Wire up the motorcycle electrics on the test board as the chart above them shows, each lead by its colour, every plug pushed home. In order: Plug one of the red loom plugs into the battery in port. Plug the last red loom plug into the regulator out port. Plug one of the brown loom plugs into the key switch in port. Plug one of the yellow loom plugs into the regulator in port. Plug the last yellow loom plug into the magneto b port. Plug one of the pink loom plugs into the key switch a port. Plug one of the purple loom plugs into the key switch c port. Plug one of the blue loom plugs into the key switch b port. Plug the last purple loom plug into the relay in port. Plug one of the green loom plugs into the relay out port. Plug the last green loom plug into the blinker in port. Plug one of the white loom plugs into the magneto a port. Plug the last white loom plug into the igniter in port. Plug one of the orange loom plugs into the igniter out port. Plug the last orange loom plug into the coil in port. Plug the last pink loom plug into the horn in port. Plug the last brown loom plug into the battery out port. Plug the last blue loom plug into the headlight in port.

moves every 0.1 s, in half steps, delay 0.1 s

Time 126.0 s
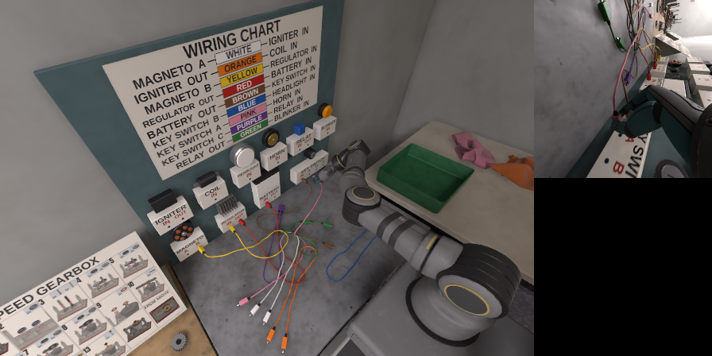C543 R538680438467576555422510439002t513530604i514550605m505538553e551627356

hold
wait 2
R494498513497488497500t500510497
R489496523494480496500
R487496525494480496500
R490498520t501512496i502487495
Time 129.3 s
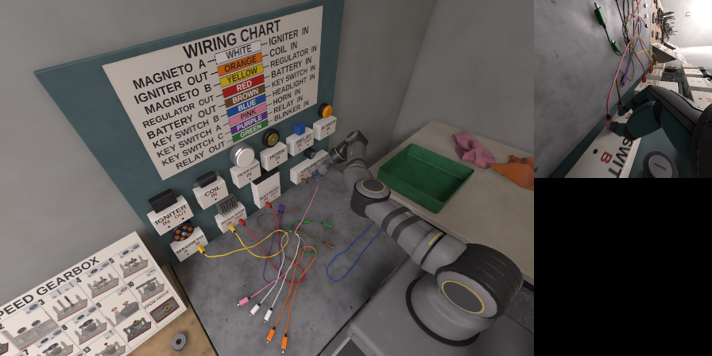C543 R537674439464578551427510433009t514526603i513557605m505537555e556624359

R451462428497548503500i500499500m500501503
R431470426496558506500m500500502
R421482427496566508500m500500502e397478361
R416490431498570507500t499500500e413486352
R417498435498572507500e430490346
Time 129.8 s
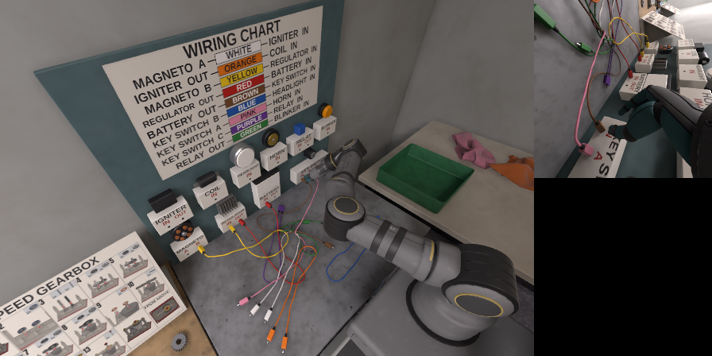C543 R528667426479578559409506459012t513522604i513557605m506537561e534620339

R413504436498572507500m500500501e448492344
R413522436501570508500e465500349
R410544439501562508500e479508368
R421564452502548506500e493520403
R441578473e498532450
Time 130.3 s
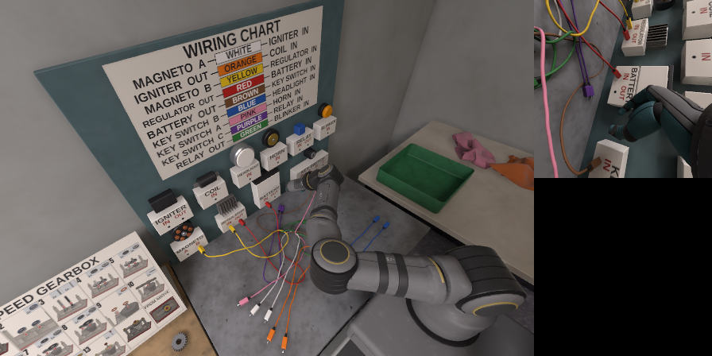C543 R511670413505578562400501507012t512522604i513557605m506536562e523619309

R461576492e501538485
R478564503500504500500e503538501
R489544506e502524506
Re501512504
hold
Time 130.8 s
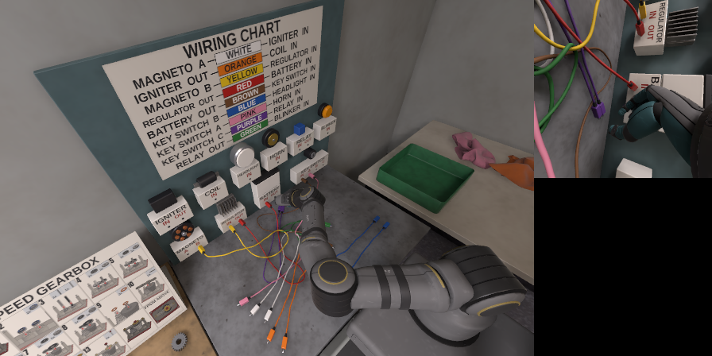C543 R503684410512578561402500520012t512522604i513557605m506536562e523625304

R501502502
hold
hold
R503520501502502499500
R503538503502504499500
R503546501502504499500
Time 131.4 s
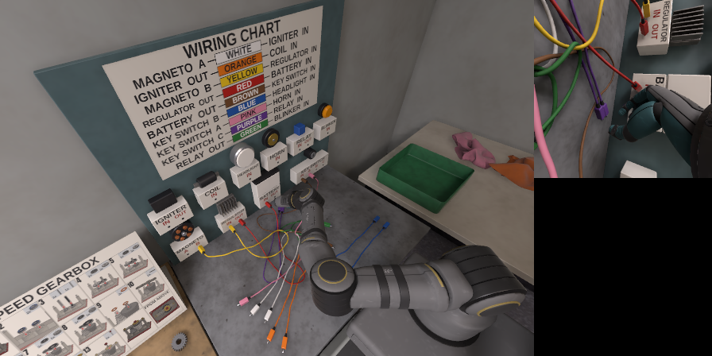C543 R502685411512578561402500520012t512522604i513557605m506536562e523626304

R503540501
R503526501
R503518501
R509510501e503516501
R518508503
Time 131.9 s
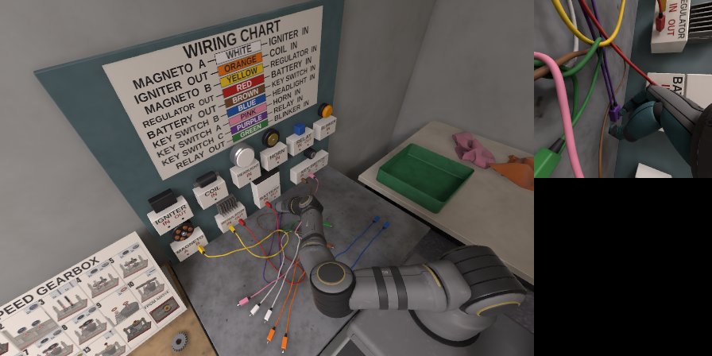C543 R503692411513578562402500521012t512522604i512557605m506536562e523630305

R529508505
R532508508
R536506507
R532506506
R523492505
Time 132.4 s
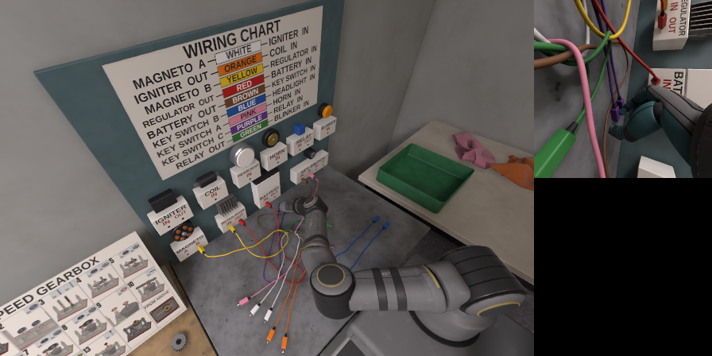C543 R507693411513577562402500521013t512522604i512559605m506537562e524632305

R512478504i501496500
R497468503
R486464502502498499500e497486492
R482468502502496499500i500500501
R484472501502496499500i500501500
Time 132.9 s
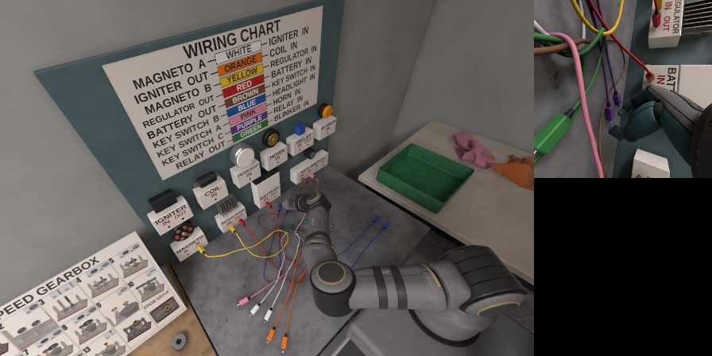C543 R508689412513577562402500521012t512522604i513556605m506537562e523629305

R488482502
R494488502502498499500
R498496501
hold
hold
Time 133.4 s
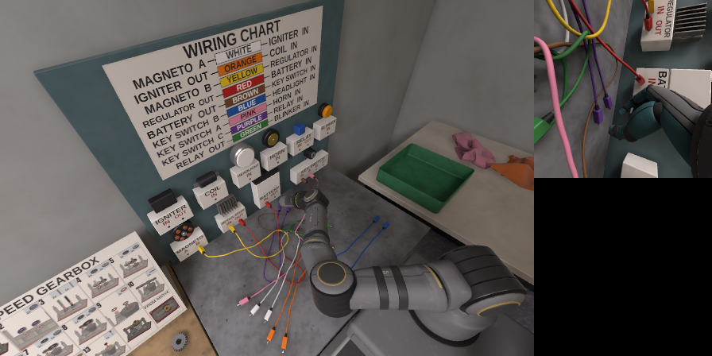C543 R506686412512577563402500519012t512522604i513557605m506537562e523628304

hold
R499516503496522501500t500503500i500498500
R499532503495538504500t501507498i501493498m500500499
R496538501495538504500t500503500i500498500m499500500
R498536501t500499500i499501500
R500530500i499503501m500500501
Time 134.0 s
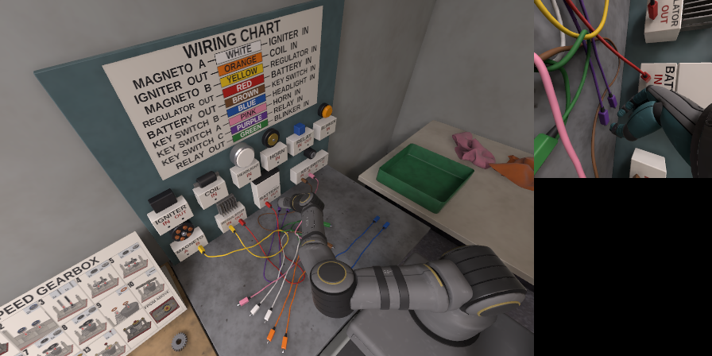C543 R506690412520578559406500533006t513526604i514552604m505537562e523627304

R501524502
R501520502e503518501
R501516502e503518501
R503512501
hold
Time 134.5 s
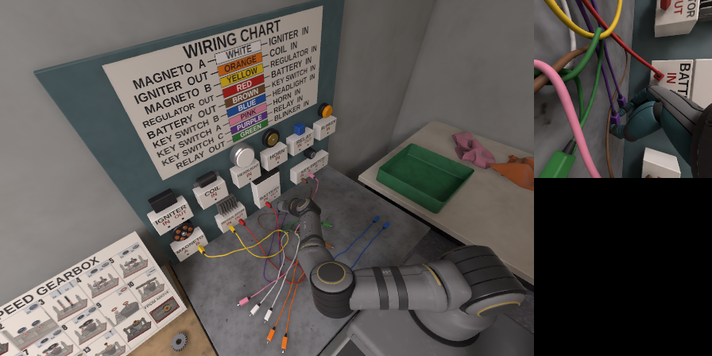C543 R506695412523578558407499537010t513523604i513556605m505536563e523629304

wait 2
Rt500502500i500497500
Rt500505500i500495500
hold
Ri501494500
R501498502t501504500
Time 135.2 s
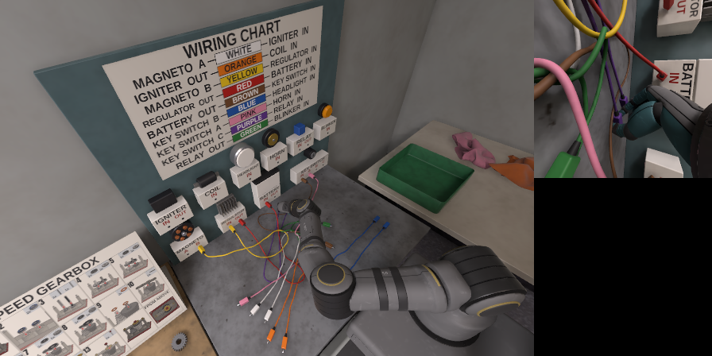C543 R506696412522578558407499537005t512527604i513553606m505536563e523630304

R501486502t501505499i501493498m500500499
R503470501t502515495i503483493m500500498
R508446499499500498500t502517493i503482492m500500497
R520426496499498496500t501510497i502491497e495452491
R542406493497490491500m500500497e496444489
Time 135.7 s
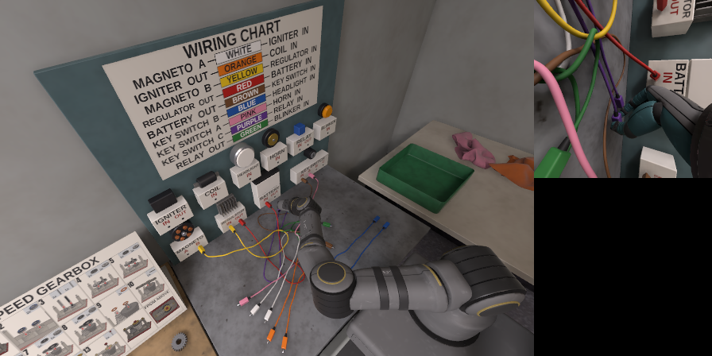C543 R506692412523578558407500537001t513529604i513549605m505537561e523627304

R566396489494480483500e498444488
R594398492494470475500t501512496i502488496m500500497
R615406498493462466500t501514495i502486495
R630422516493456460500t501515494i502485493m500500497
R635440538494452456500t502517493i502483492e507484584
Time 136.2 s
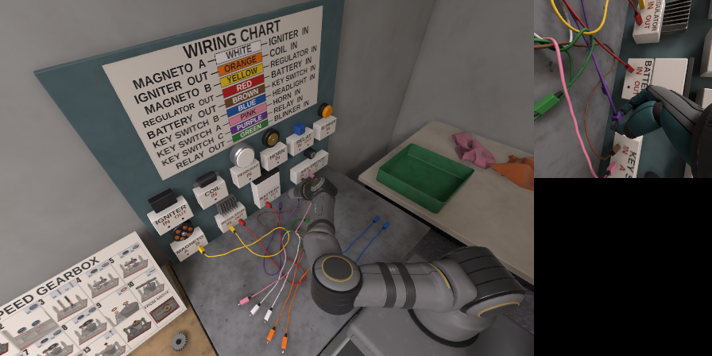C543 R519673410524577559403512523001t513529604i514549606m506537557e522617303

R635460558497450453500t502518493i502482492m500500498e514504607
R631474572501448451500t502521491i504479490m500500498e522516617
R628486580505446452500t503524489i505476488e533520618
R624488583509446451500m500501498e539524611
R627490584513448451500e546524607
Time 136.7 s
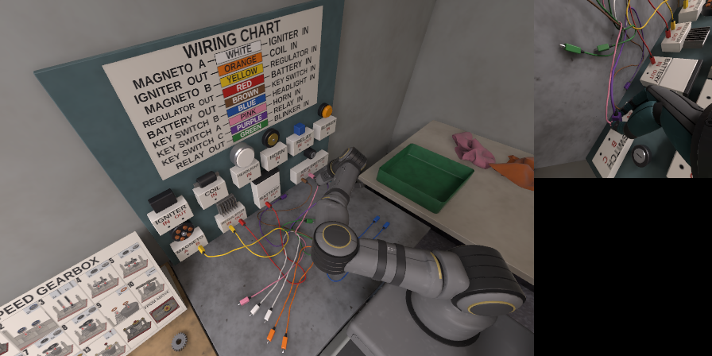C543 R545664421525570567410543490001t513530604i514549605m506537554e526616322

R623494586517448455500t502520491i504479490e553528596
R605518581520450458500t502516494i503483493e550536582
R573542575521452461500t501509497i502489496m500500499e543548560
R513568557520456466500t501511496i502488495e523558524
R458582544520462470500t501513495i502486494e505562496
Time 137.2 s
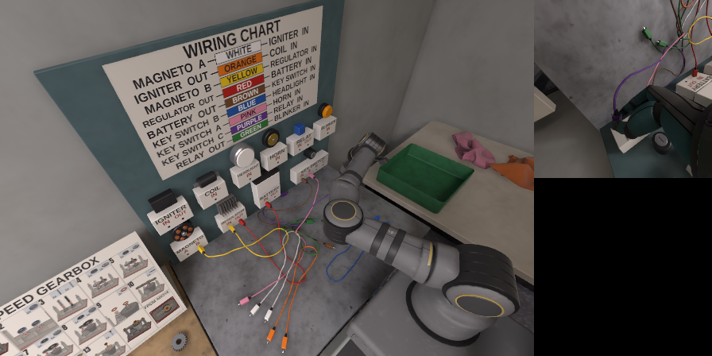C543 R568665438518555582436570468002t513529604i513549605m506538553e536622341

R428578543516470480500t501516494i503484493e500550487
R425564546513480487500t502521491i504479490e508540499
R440546547508490493500t503524489i505475488m500500501
R455532542t503526488i505474487
R471518528
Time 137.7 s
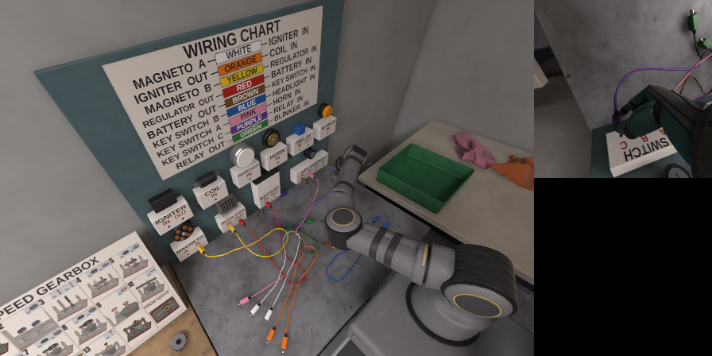C543 R558678448508544589455581464001t513530604i514549605m506538552e538632342

hold
Rt502523490i504477489
Rt502515494i503485494m500500499
Rt501509497i501491497
Rt501508497
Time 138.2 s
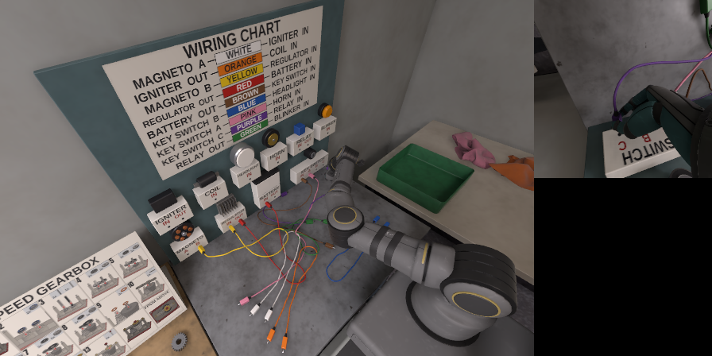C543 R554680451508543590455582465001t513530604i514549605m506538553e540633344

hold
Ri501491497
Rt502510497i502490497
R496500506t502511497i502489496m500500501
R490500516497504499500t502512496i502488495
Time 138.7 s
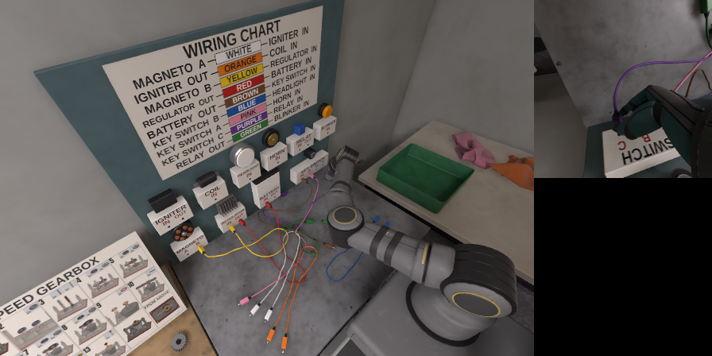C543 R554680451508543590455582465002t513529604i513550605m506538552e540633344

R488498521497506497500
R487498519i501488496
R490498514
R492498509
R492498509
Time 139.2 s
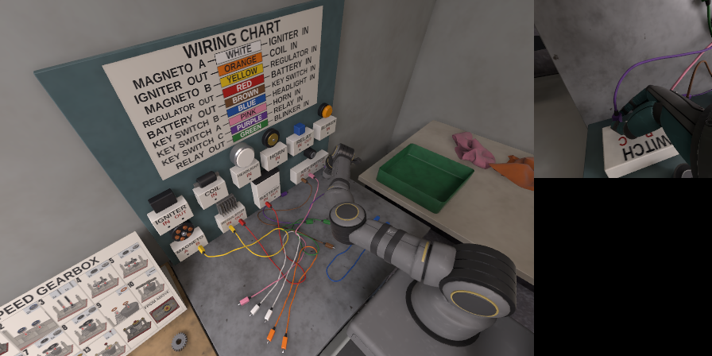C543 R552680454511544589455582465002t513529604i513550605m506538553e542632346

R493498511
R492496513t501514495i503485494
R490496516t501516494i503483493
R490496516t501518493i504480492
R489496516t502521491i504478490
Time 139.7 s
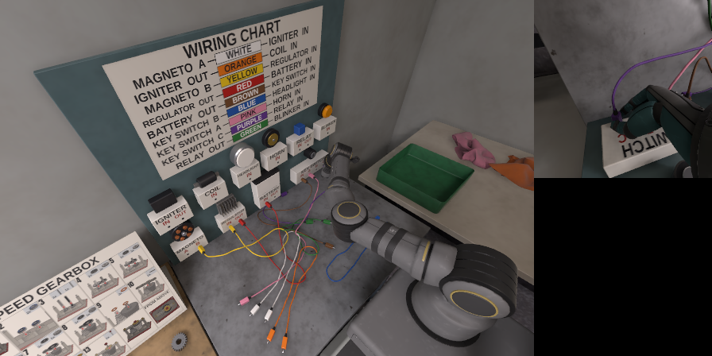C543 R551680456512545589455582465001t514530604i514549605m506538553e543632348

R489496516t502524489i505476488
R490498514i505474487
Ri505475487
R493498511t501522490i505475488
Rt500522490i504476488
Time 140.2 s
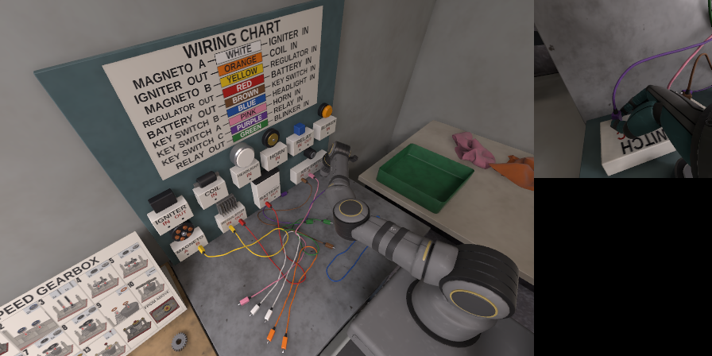C543 R550680457512545589455582464000t515531603i514550605m506538553e544631349

Rt500521491
Rt499521491i504477489
Rt499520491
Rt499515494i503482493
R499500504t500505498i501494498
R503500497t500499500i498500500
R508498485t499499500i495501499
R505492471498498501500t499498500i497501499
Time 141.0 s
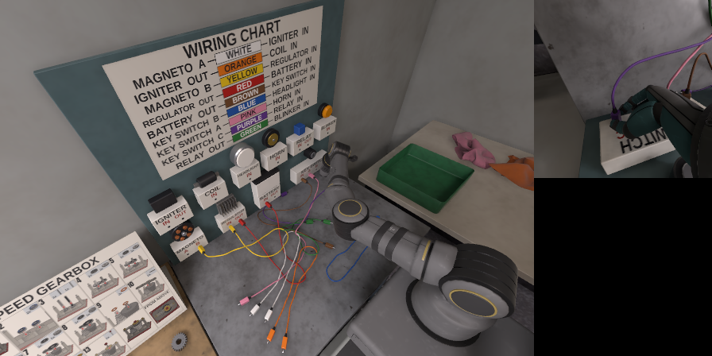C543 R550680457511544589455582465003t515529603i515551606m506538553e543631348

R506486449492496496500t500498500i499502500
R512482427484492490500t500495500i500505500m500500501e463498459
R520486407470486480500t499495501i500505500m500500503e468500460
R530490393457482472500i499503500m500500505
R539494388448476463500t498497501i499501500m500500505
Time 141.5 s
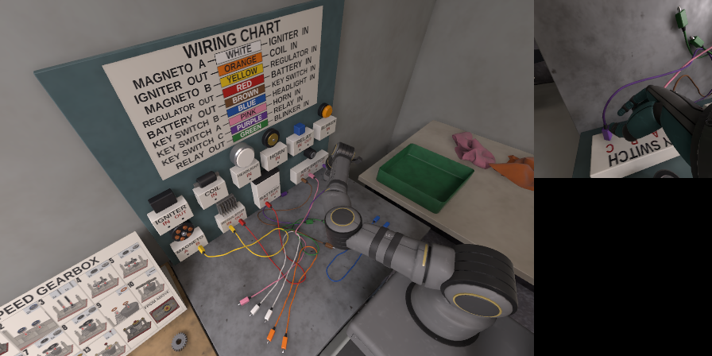C543 R552678444510552585462581455010t514524604i514556605m506538555e537631342

R548498389444474457500m500500505
R553496394443474454500
R559494398444474451500e492496488
R563488405445474449500m499500502e490490489
R567484410446472446500e489490485
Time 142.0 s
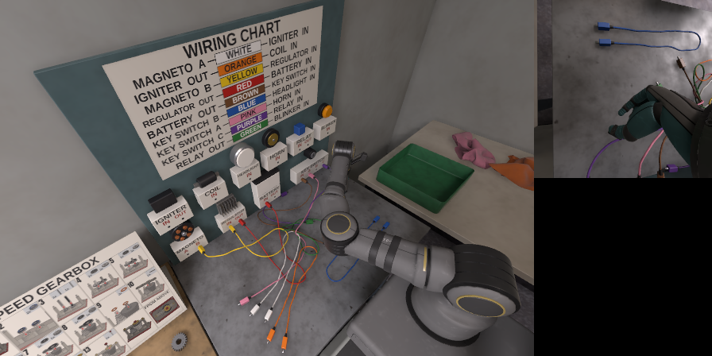C543 R562678422515576563495564423013t513522605i513557606m506537560e534631338

R571480415450472443500e486488484
R572478417451472442500m500499501e483492474
R575478420455474439500e482504466
R574482425457474439500e483514461
R574494431460474437500e485530454
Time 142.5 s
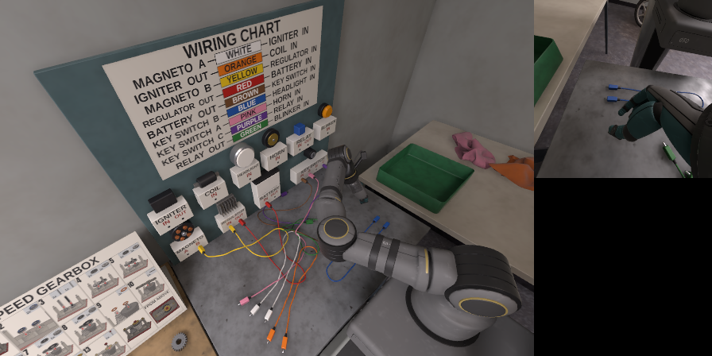C543 R576674404537584541530531410013t513522605i513557606m505536562e531629333

R568510439463474440500e487532456
R552540453475482456500e492532465
R532562470485490473500e499530479
R516570484e503516495
R506558494e502500506
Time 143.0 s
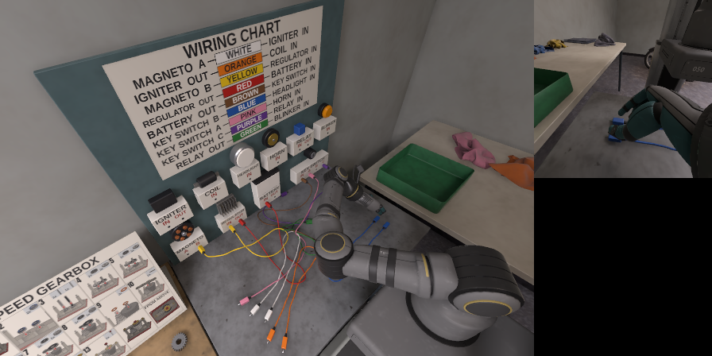C543 R587680393557576531547501412012t513522605i513557606m505536562e529634326

R503536497
R502518499
hold
hold
hold
R500518500500502500500t500501500i500499500
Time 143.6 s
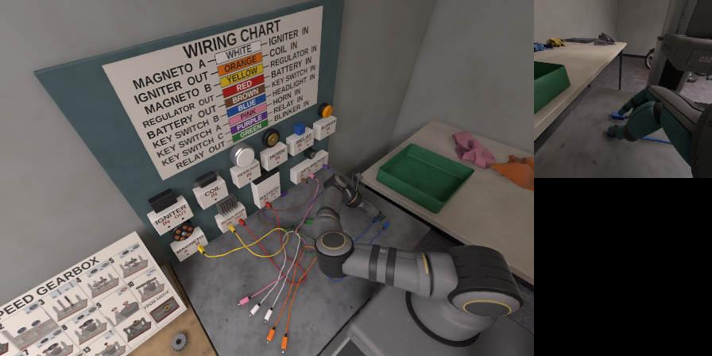C543 R588686393558576531547500412012t513522605i513557606m505536562e529634327

R500534500
R500546500499504498500
R499546503
R499538503
R500530500e505504509
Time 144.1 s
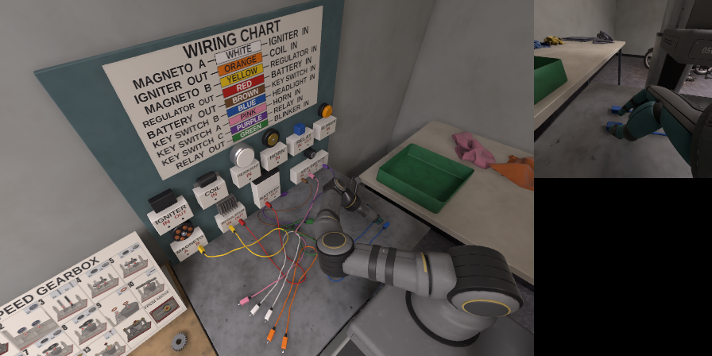C543 R588692393559575530546500411011t513523605i513556606m505536562e530637328

R502518499
hold
hold
R501504502
Ri500499500
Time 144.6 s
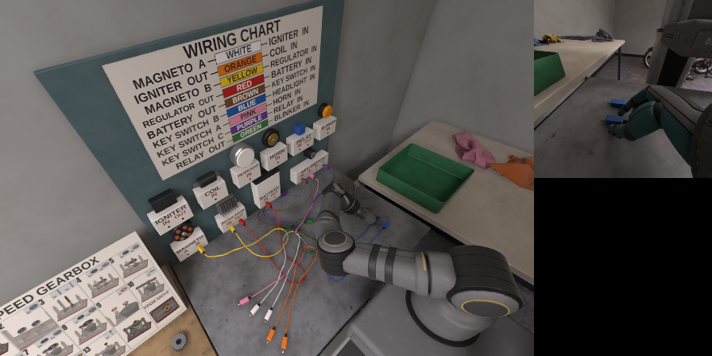C543 R588696393559575530545500411011t514523605i513556606m505536562e531638329

hold
Rt499505500i500494500
hold
Rt499506500i500493500
hold
R501496502t500512496i502487495m500500499
R501482502t501520492i504478491m500500497
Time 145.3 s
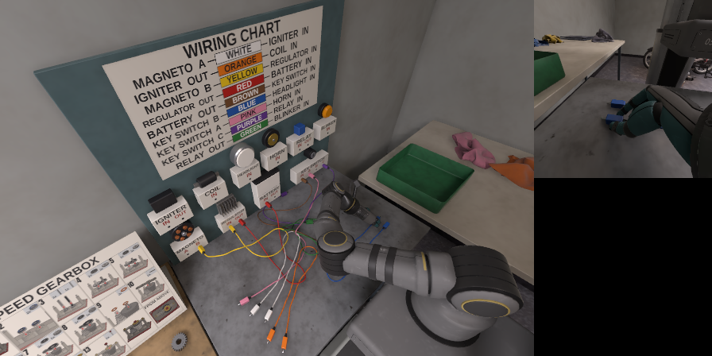C543 R588695393559575530545499411004t514527605i513552606m505536562e531638329

R501458504t501520492
R501432504502498499500t500515495i502486495m500500497
R505422522503486501500t500509497i502491497m500500497
R506430551503464503500
R507444580503444503500t501511496i502490496m500500497
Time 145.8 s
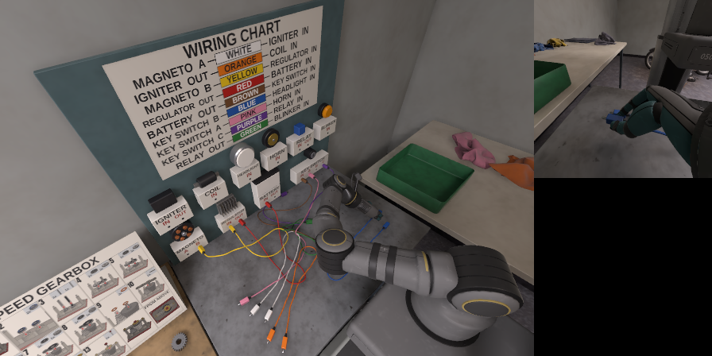C543 R588686395557575533549501413002t514528605i513549605m505537558e529634328

R500456597503432503500t501512496i502489496
R492462604505426503500t501514495i502487495m500500497
R481466603503424503500t501517494i502484494
R474470599504424505500t502519492i503481492m500500498
R464472594504422505500t502520492m500501498
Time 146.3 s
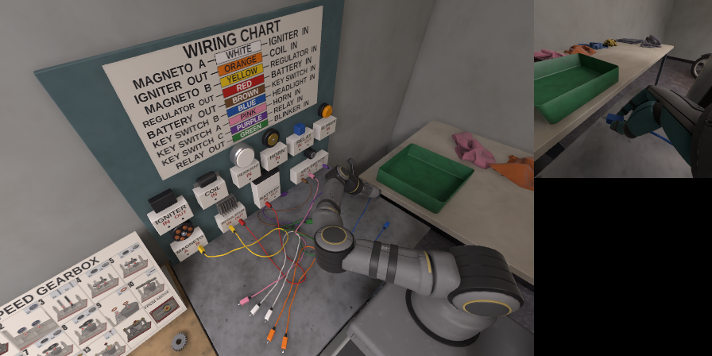C543 R586677414534576556583504444001t514529604i513549605m505537554e528629327

R457476586504422505500
R449478576504422505500
R445484564502422506500t501518493
R442490555501424508500
R441498545500426506500i503483493
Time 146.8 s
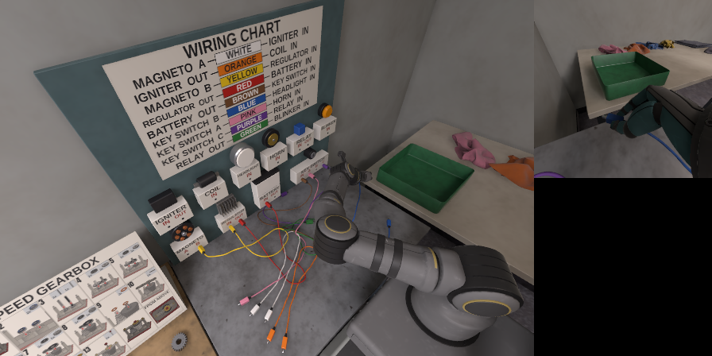C543 R576673431498576565599508494001t514529604i513549605m505538553e527619327

R439508539500428506500t501517494
R430514536500430506500
R415520536500432506500t501516494
R401518539499436504500
R399514538499442504500i503484494
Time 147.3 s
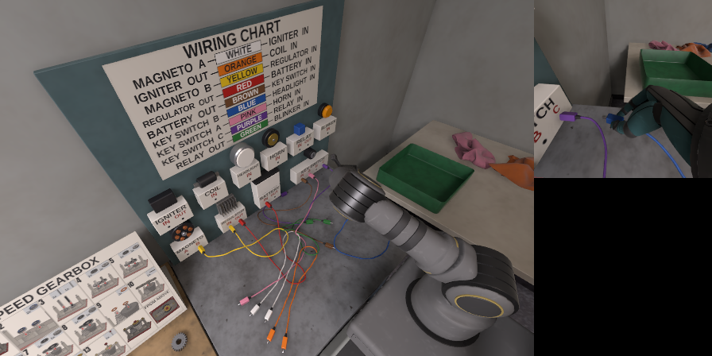C543 R562677438465576555591512541002t514529604i513549605m505538553e538595337

R411512538501454504500
R435516538
R458516533t501515495i502485494
R477512520
Rt501512496i501488495
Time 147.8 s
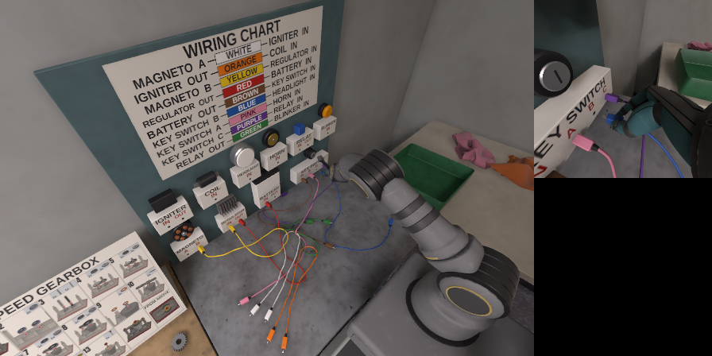C543 R547680445452575545578513561002t514529604i514549606m505538553e550591347

Rt501507498i501493498
Rt500506498i501494498
Rt500507498m500500501
hold
Ri501493498
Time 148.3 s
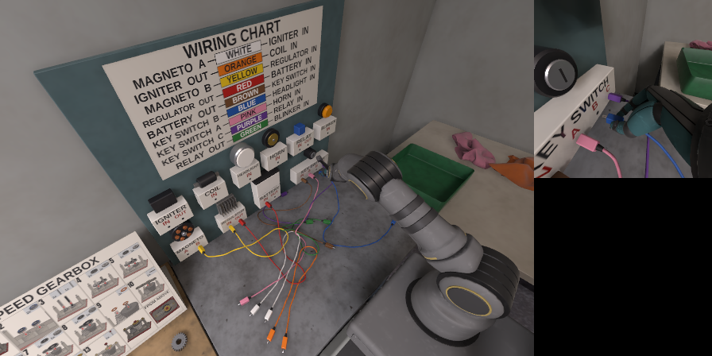C543 R546680446452575545578513561003t514529604i513550606m505538553e549592347

Ri501492498
Rt500508497
R501500502498502501500i501492497
R501504504498508501500t500507498
R493498511498512501500
R487494513t501509497i502491497
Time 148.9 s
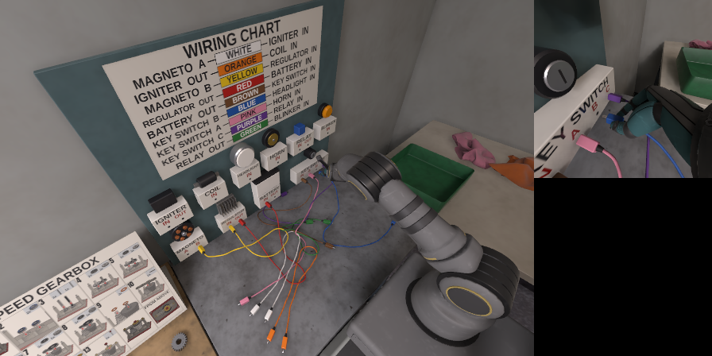C543 R546680446452575545579514560002t514529604i513550605m505538554e548593347

R484492514t501511497i502490497m500500499
R489496510t501512496
R492498509502502499500
R492498509i501489496
R488496508i501488496
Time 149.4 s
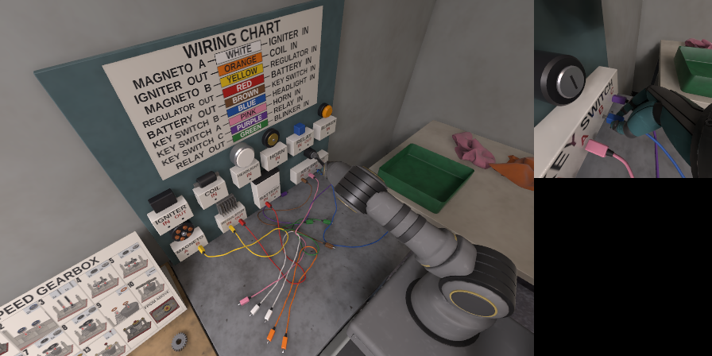C543 R544680448454575547581514557002t514529604i514550606m505538553e542599344

R487496511500500500500t502513496i502486495
R482498510t503514495i503484494
R483498512t503516494i503483493
R484500514t504517493i504481492
R485500513t505519493i504479491
